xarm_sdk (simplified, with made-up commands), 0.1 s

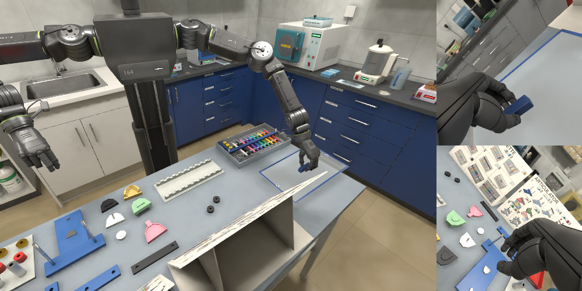R 424 -329 243, 0 1 -100, 91 42 0, 13, tips 13 26 105, 20 52 106, 5 52 105, -8 34 55, -18 33 50. L 579 504 62, 0 0 -100, -97 -22 0, 11, tips 12 -28 105, 21 -51 105, 5 -52 105, -9 -34 48, -18 -34 43. Base. Camera 1027 -72 647, -74 32 -60, 40 92 0
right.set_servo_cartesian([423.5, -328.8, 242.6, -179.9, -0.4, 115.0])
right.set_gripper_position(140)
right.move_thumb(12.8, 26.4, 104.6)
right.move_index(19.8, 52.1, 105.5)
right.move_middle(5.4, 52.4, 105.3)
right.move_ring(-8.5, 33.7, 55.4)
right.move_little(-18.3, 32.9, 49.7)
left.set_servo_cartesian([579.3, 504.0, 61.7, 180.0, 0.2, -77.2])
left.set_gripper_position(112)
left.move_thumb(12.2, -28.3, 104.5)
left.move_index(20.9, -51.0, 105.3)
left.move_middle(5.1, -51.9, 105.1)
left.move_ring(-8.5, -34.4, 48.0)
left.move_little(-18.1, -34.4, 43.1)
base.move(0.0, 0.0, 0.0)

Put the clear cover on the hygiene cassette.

right.set_servo_cartesian([423.1, -329.0, 242.7, -179.9, -0.4, 115.0])
right.move_thumb(12.6, 26.3, 104.8)
right.move_middle(5.5, 53.0, 105.8)
right.move_ring(-8.5, 33.7, 55.6)
right.move_little(-18.1, 33.1, 49.4)
left.set_servo_cartesian([577.0, 503.7, 65.3, 180.0, 0.2, -77.2])
left.set_gripper_position(0)
left.move_thumb(15.7, -50.4, 95.5)
left.move_index(18.3, -38.6, 100.6)
left.move_middle(4.2, -41.1, 100.2)
left.move_ring(-8.9, -34.7, 47.8)
left.move_little(-18.0, -35.0, 42.9)
base.move(0.0, 0.1, 0.0)
